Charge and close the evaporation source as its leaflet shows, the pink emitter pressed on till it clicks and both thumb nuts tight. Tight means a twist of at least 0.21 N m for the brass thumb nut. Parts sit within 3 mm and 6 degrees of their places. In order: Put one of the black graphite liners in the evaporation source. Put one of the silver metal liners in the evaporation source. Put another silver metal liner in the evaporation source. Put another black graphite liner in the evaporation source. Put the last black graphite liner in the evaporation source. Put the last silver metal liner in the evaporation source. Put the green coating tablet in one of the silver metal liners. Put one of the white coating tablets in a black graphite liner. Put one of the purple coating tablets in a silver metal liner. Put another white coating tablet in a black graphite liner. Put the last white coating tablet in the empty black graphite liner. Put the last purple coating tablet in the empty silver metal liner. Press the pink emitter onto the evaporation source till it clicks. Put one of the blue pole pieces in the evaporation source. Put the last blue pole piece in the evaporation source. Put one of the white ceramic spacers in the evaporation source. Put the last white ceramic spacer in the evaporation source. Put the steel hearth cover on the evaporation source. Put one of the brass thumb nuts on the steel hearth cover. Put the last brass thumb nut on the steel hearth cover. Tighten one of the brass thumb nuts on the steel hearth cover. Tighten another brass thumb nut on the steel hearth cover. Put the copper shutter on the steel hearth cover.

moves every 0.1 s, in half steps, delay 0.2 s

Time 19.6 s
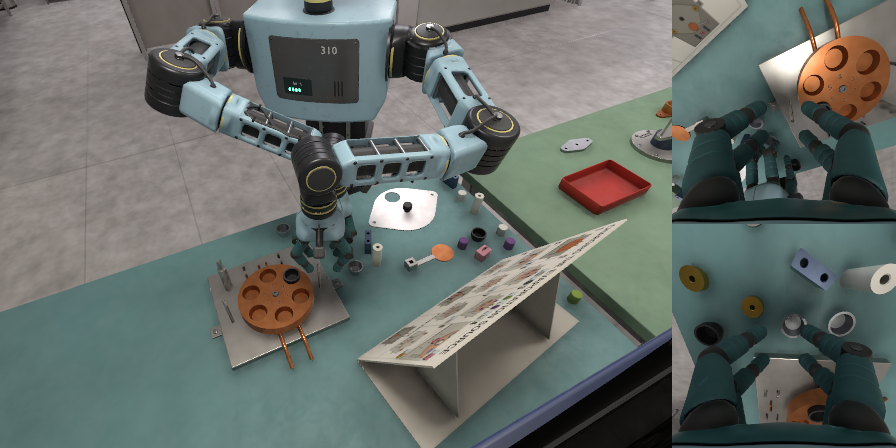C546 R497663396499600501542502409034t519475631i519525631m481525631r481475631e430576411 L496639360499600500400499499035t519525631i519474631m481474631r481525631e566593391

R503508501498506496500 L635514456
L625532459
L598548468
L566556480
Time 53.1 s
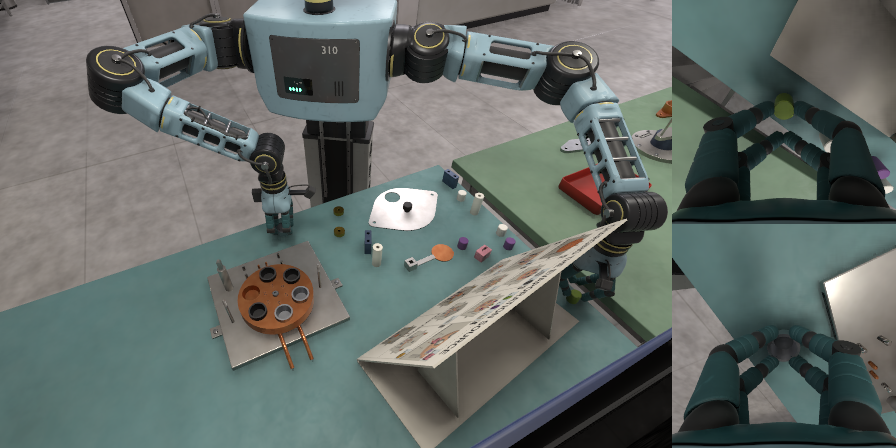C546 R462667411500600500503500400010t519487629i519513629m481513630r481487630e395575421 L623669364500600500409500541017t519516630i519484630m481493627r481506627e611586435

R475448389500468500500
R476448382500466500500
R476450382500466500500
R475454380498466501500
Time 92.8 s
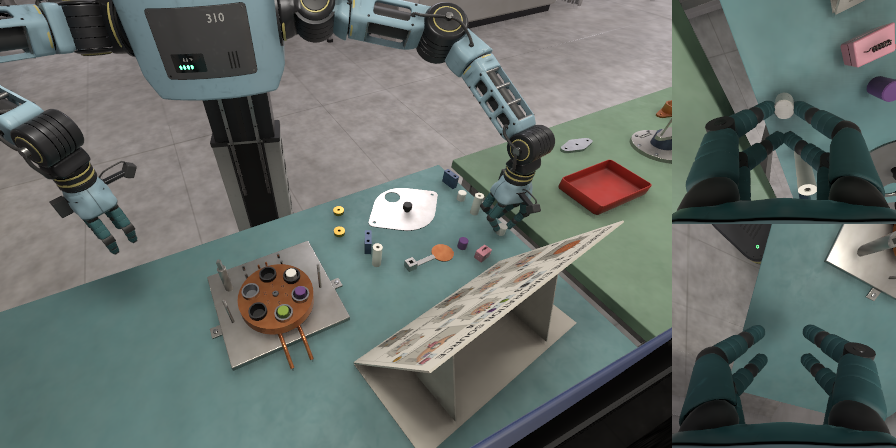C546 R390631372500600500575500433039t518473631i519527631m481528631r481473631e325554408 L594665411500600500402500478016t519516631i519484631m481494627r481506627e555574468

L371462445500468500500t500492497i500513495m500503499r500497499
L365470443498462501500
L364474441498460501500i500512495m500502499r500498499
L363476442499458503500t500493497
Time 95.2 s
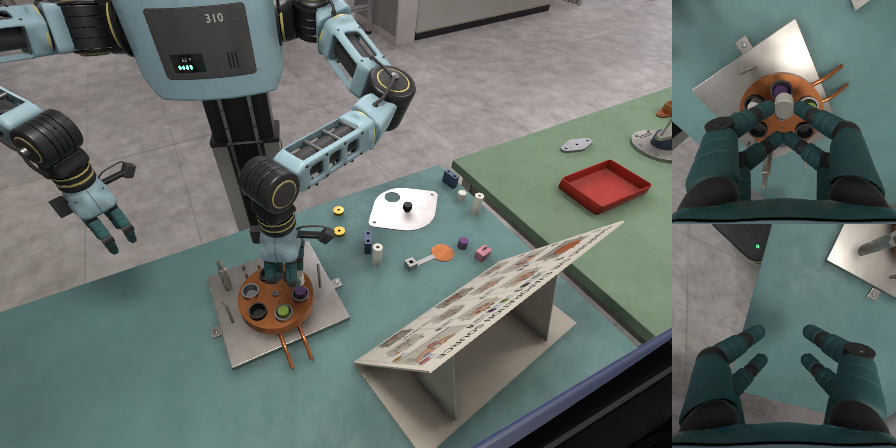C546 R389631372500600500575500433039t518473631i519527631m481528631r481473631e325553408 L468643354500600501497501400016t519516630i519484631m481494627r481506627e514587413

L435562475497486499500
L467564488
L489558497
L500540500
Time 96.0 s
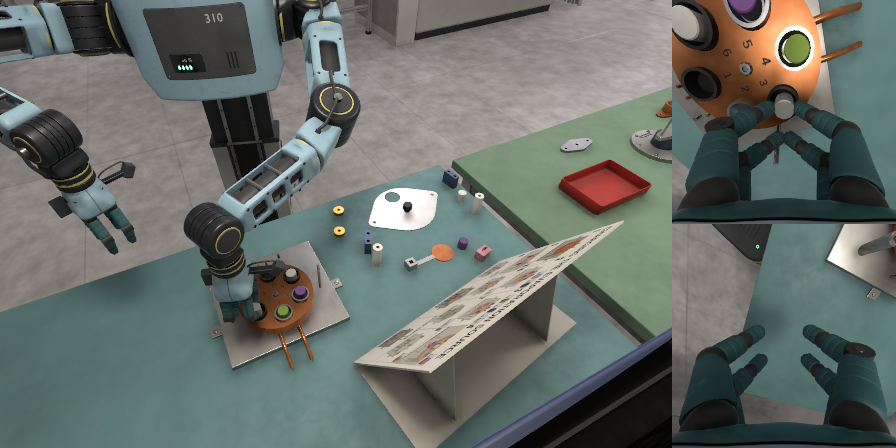C546 R389631372500600500575500433039t518473631i519527631m481528631r481473631e325553408 L452657347500600500510500401016t519516630i519484631m481494627r481507627e496591409

hold
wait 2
L506498504
hold
hold
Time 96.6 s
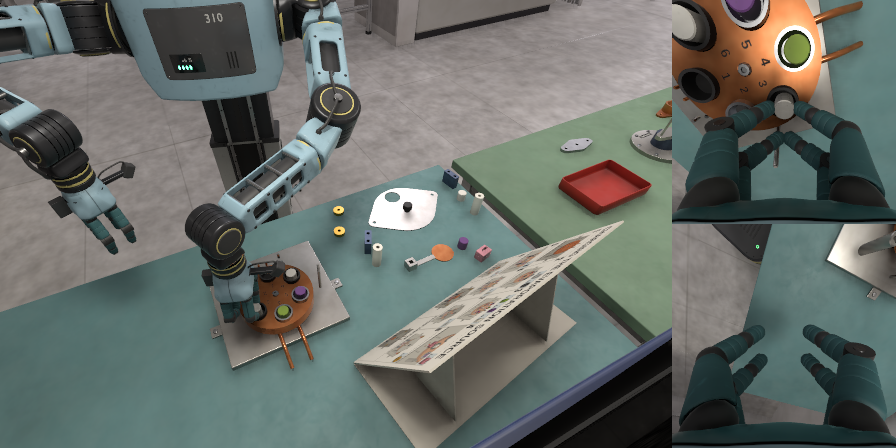C546 R389631372500600500575500433039t518473631i519527631m481528631r481473631e325553408 L452657347500600500510500401016t519516630i519484631m481494627r481507627e496591409

hold
hold
L502500504t500494498i500509497m500503499r500497499
L502502504t500499500i500502500m500501500r500499500
Lt500502500i500499500m500499500r500502500
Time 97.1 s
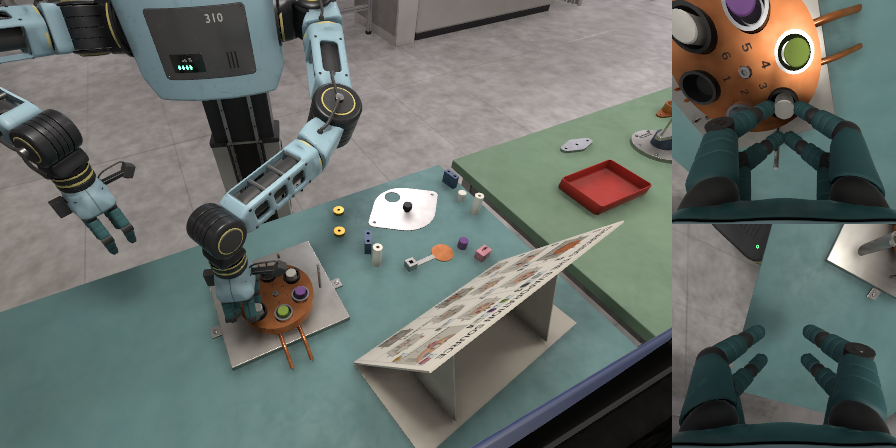C546 R389631372500600500575500433039t518473631i519527631m481528631r481473631e325553408 L453657347500600500510500401017t519516630i519484631m481494628r481507628e497591409

Lt500503500i500496500m500496500r500504500
L502500504t500506500i500493500m500490501r500509501
L502494504t500512500i500486500m500483502r500516502
L508470507t500508500m500484502r500515502
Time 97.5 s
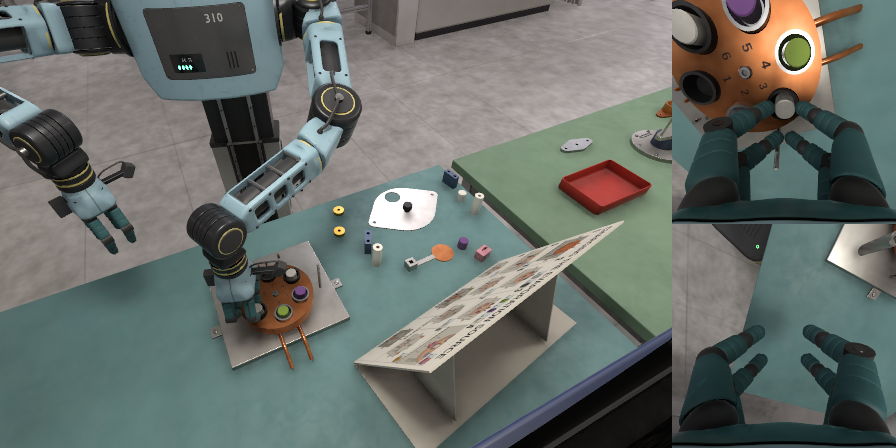C546 R389631372500600500575500433039t518473631i519527631m481528631r481473631e325553408 L453658347500600500510500401023t519521631i519481630m481490628r481511628e497591409

L518444513i500495500m500489502r500511502
L544430534500502500500m500493501r500507501
L571432556r500504501
L596448574500504500500
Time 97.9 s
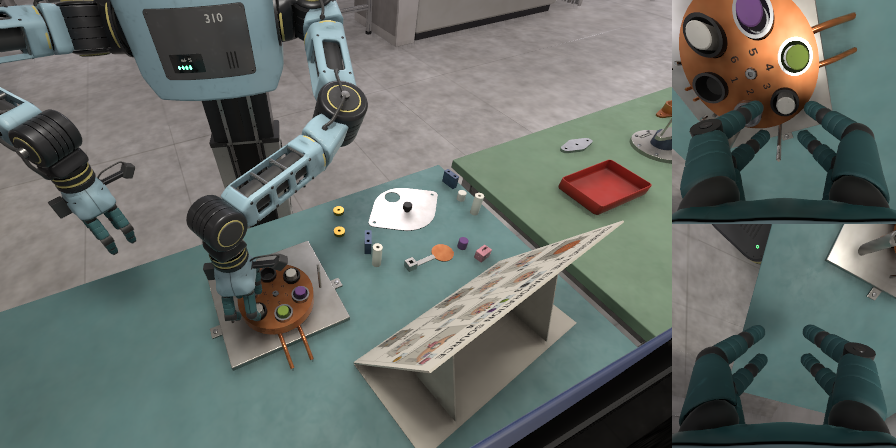C546 R389631372500600500575500433039t518473631i519527631m481528631r481473631e325553408 L455651349500600500510500401041t519529631i519471631m481474631r481526630e502589410

L611466585502506499500
L616484591503508501500
L617496593503508501500
L617504593503508501500
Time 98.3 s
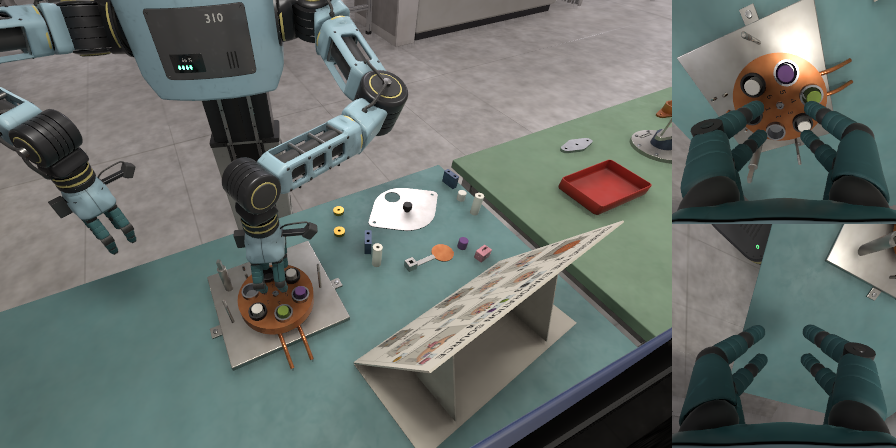C546 R389631372500600500575500433039t518473631i519527631m481528631r481473631e325554408 L471644361500600499507499400041t519529631i519472631m481472631r481527631e523588418

L617506593504508498500
L617508593504508498500
L617510593504508498500
L617510593503508501500
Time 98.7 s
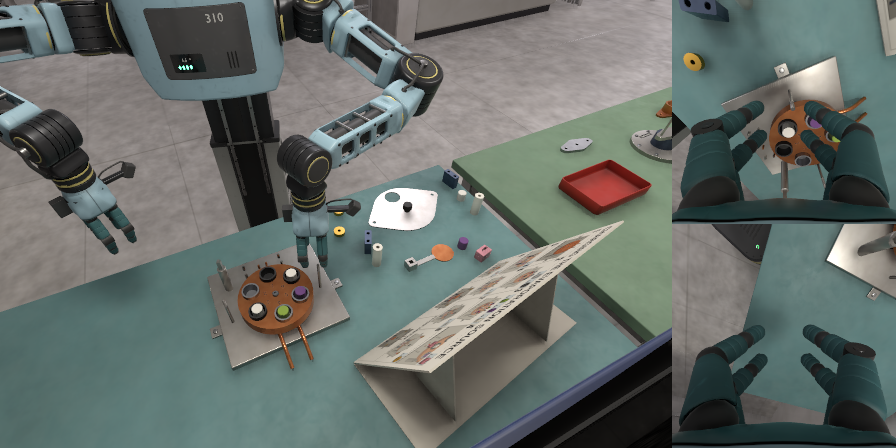C546 R389631372500600500575500433039t518473631i519527631m481528631r481473631e325554408 L492645377500600499502499400041t519529631i519472631m481472631r481528631e540586434

L617510593503508501500
L615510594502508499500
L614510592502508499500
L614508592502508499500
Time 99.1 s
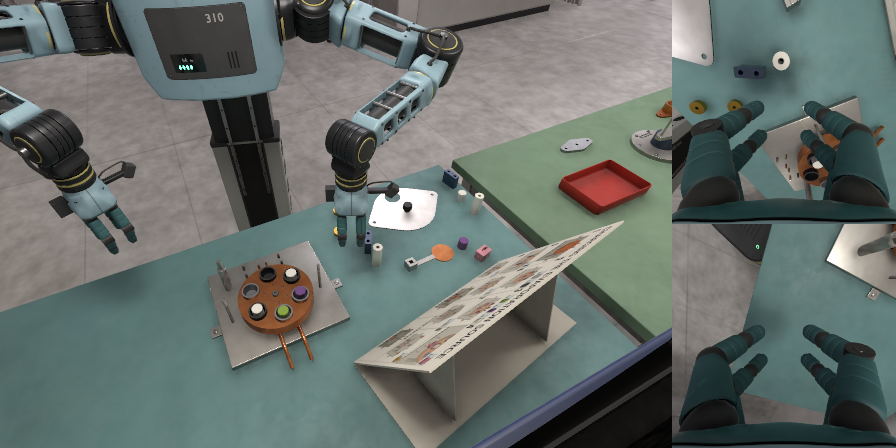C546 R389631372500600500575500433039t518473631i519527631m481528631r481473631e325554408 L509647390500600499498499400041t519529631i519472631m481472631r481528631e551580453

L616508591
L616508591502506499500
L616508591502508499500
L613508590502508499500
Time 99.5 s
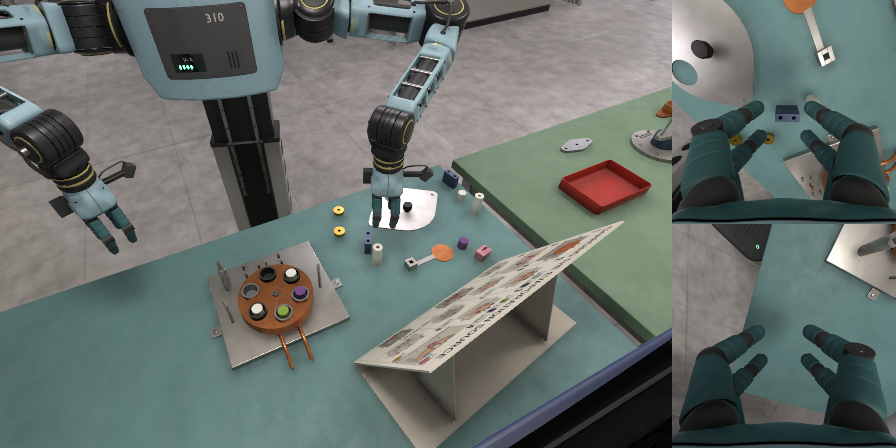C546 R389631372500600500575500433039t518473631i519527631m481528631r481473631e325554408 L528649404500600500495500400041t519529631i519472631m481472631r481528631e555569472

L613508590500508500500e487442581
L613510590500508500500e484450573
L613510590499506498500
L613516590499506498500
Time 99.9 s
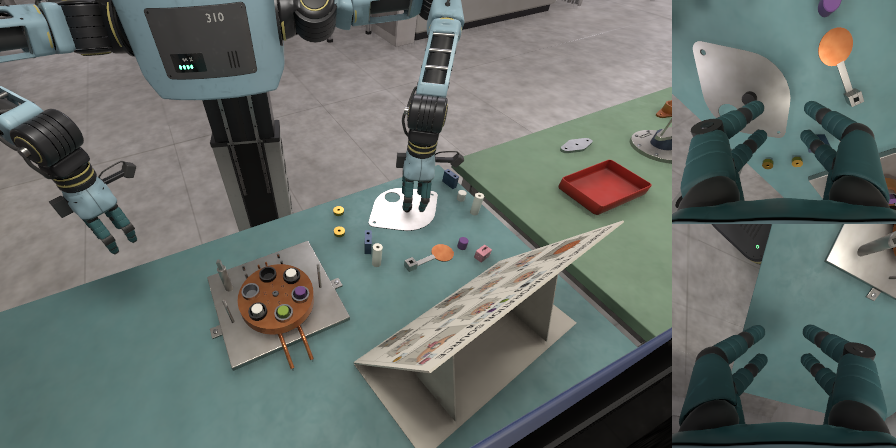C546 R389631372500600500575500433039t518473631i519527631m481528631r481473631e325553408 L546651419499600500490500401041t519529631i519472631m481472631r481528631e554558486

L613522590501506497500
L610534588502506499500
L602546581502506499500
L580556565
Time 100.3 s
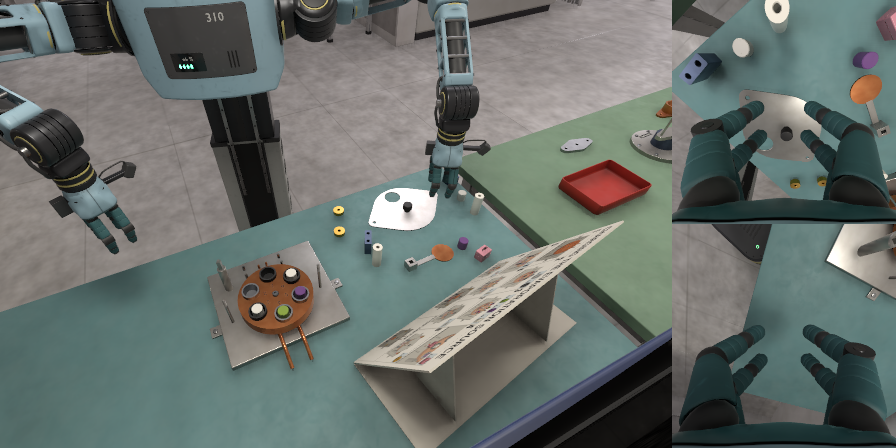C546 R389631373500600500575500433039t518473631i519527631m481528631r481473631e325553408 L567655434499600500486500401041t519529631i519472631m481472631r481528631e551553493

L554558544
L529544526
hold
hold
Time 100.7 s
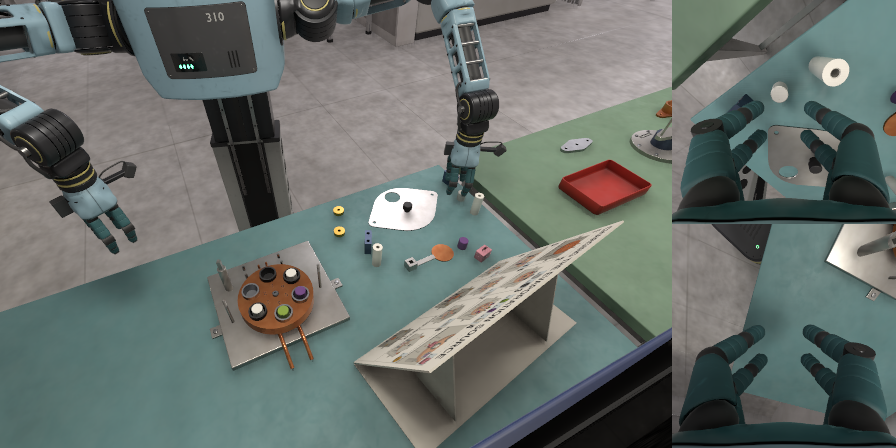C546 R390631372500600500575500433039t518473631i519527631m481528631r481473631e325553408 L576664441499600500485500401041t519529631i519472631m481472631r481528631e552555491

hold
hold
hold
hold
hold
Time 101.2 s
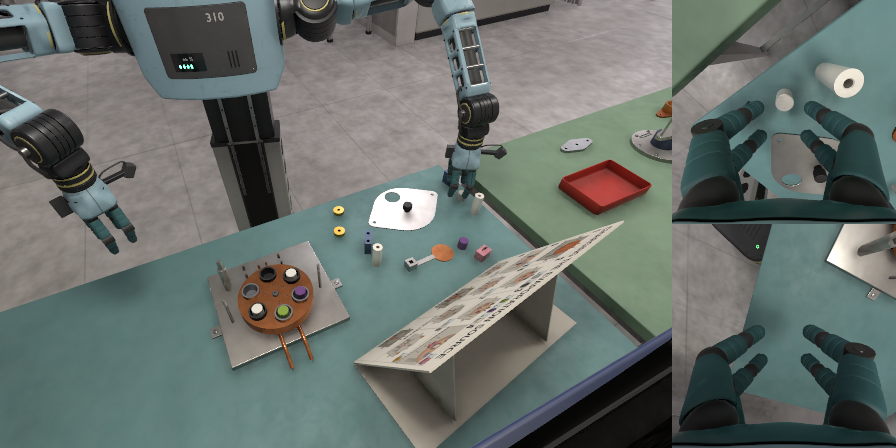C546 R390631372500600500575500433039t518473631i519527631m481528631r481473631e325553408 L576665442500600501485501401041t519529631i519472631m481472631r481528631e552556490

L494498501
hold
hold
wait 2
L499518503499502498500t500491500i500509500m500509500r500491500
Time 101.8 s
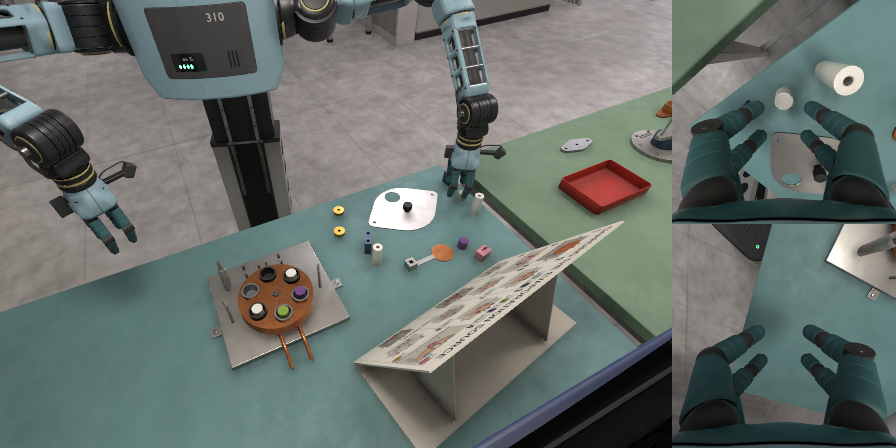C546 R390631372500600500575500433039t518473631i519527631m481528631r481473631e325553408 L576664442500600501485500401041t519529631i519472631m481472631r481528631e552555490

L499534503t500488500i500511500m500511500r500488500
L499532503497502499500t500489500i500511500m500511500r500489500
Lt500498499i500504499m500504499r500496499
Lt500495498i500509497m500509497r500491497
Lt500491497i500514495m500513495r500486495
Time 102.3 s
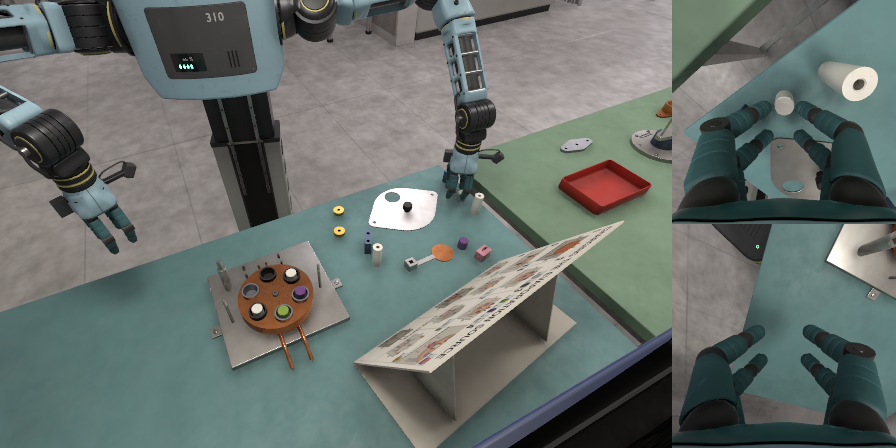C546 R390631372500600500575500433039t518473631i519527631m481528631r481473631e325553408 L576669442500600500484500401020t519517631i519481631m481483631r481517631e553557488

L498500501t500490497i500515495m500514495r500486495
Lt500490497
Li500515495
hold
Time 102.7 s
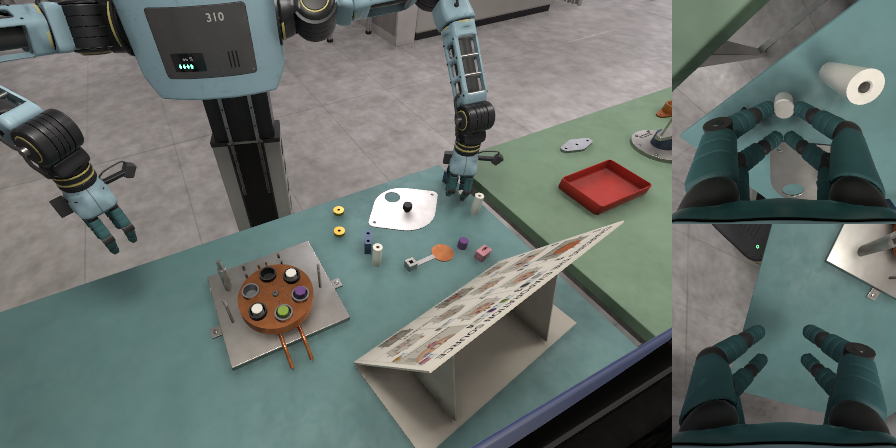C546 R390631372500600500575500433039t518473631i519527631m481528631r481473631e325553408 L576669442500600499484499401017t519516630i519483630m481493627r481506627e553558488

hold
L489478497
L476458488e492484520
L444448470e492484520
L413450452e496490509
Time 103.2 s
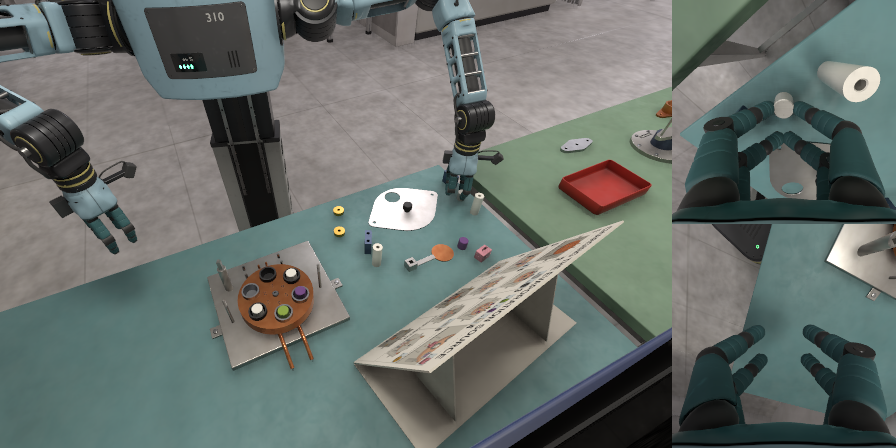C546 R390631372500600500575500433039t518473631i519527631m481528631r481473631e325554408 L574666440500600499484499401017t519516630i519483630m481494627r481506627e553556490

L389460440500502500500e501502497
L377470430
L372478426500502500500
L371482427500502500500
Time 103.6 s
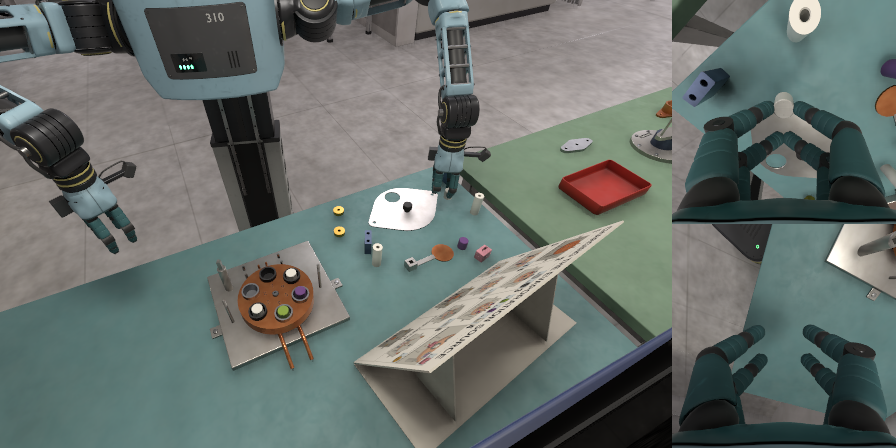C546 R389631373500600500575500433039t518473631i519527631m481528631r481473631e325554408 L559660432501600500483500401017t519516630i519483630m481494627r481506627e552556490

L369484428501504502500
L369484428
L369484428
L369484428498502501500
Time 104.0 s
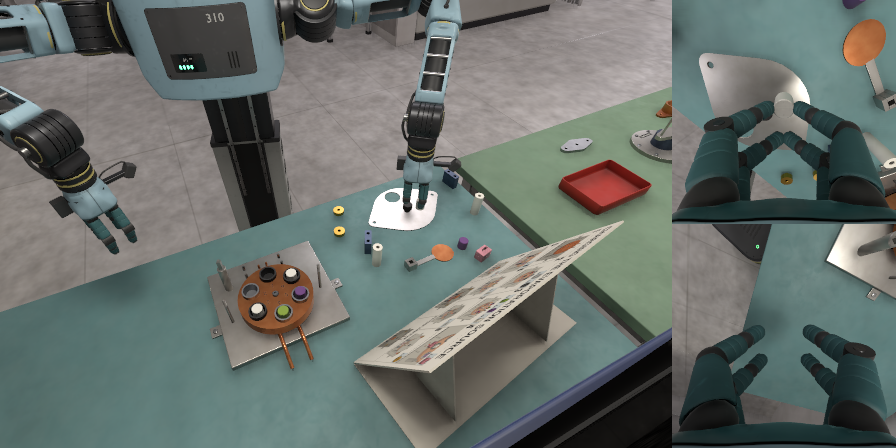C546 R390631372500600500575500433039t518473631i519527631m481528631r481473631e325554408 L536657418500600500481500402017t519516630i519483630m481494627r481506627e555562482

L369484428498502501500
L369482428498504501500
L369482428
L369482428500504500500e468566380
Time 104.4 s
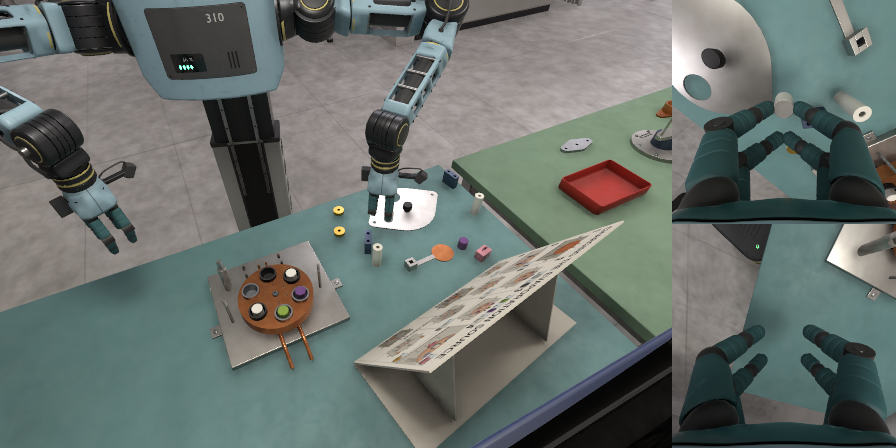C546 R389631372500600500575500433039t518473631i519527631m481528631r481473631e325554408 L518655408500600500480500402017t519516630i519483630m481494627r481506627e555573468

L368484426
L368484426
L369484428498504501500
L369482428
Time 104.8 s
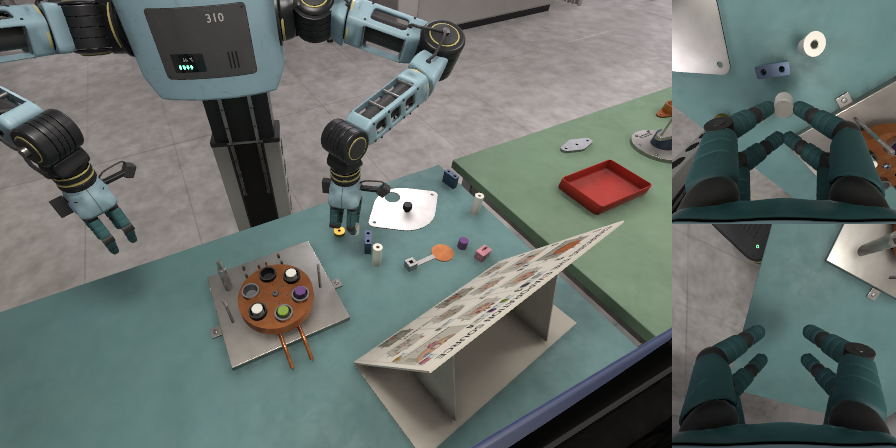C546 R389631372500600500575500433039t518473631i519527631m481528631r481473631e325554408 L494653394500600501479501402017t519516630i519483630m481494627r481506627e549583449

L368482430498504501500
L370484429
L370488429
L375494431498502501500
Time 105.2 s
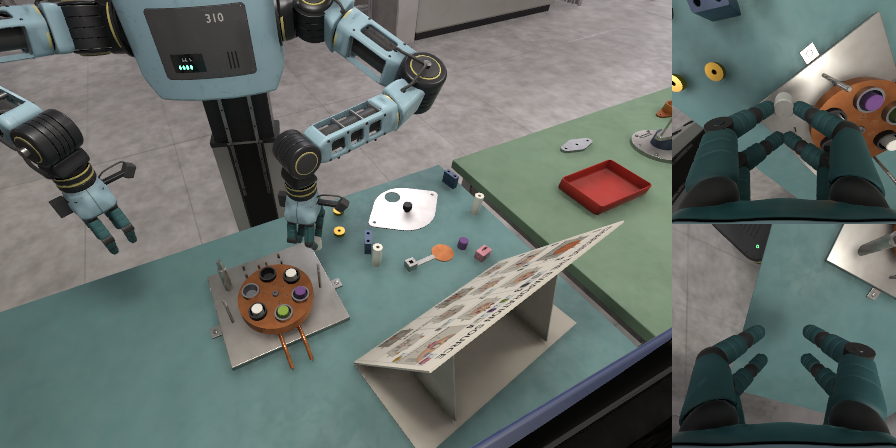C546 R389631372500600500575500433039t518473631i519527631m481528631r481473631e325554408 L475650383500600501477501403017t519516630i519483630m481494627r481506627e535590430

L392508443
L416522455
L451536474
L476544488
